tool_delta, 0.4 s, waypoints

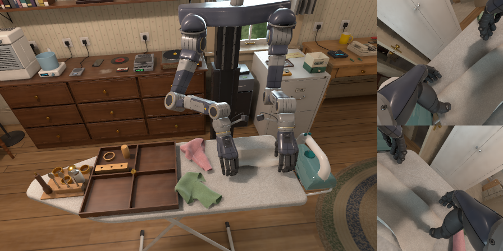R 140 746 628, 1 100 -2, 22 -2 -98, 71, tips 15 4 124, 21 90 125, 4 90 125, -13 91 122, -28 93 108. L 347 744 636, 0 100 -2, 6 2 100, 71, tips 15 -4 124, 21 -90 125, 4 -90 125, -13 -91 122, -28 -92 108. Base. Camera 1649, -3 64 77, 100 5 0

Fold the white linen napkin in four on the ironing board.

R500500511500500500501t500500500i500500500m500500500r500500500l500500500 L500500511500500500501t500500500i500500500m500500500r500500500l500500500 B500500500
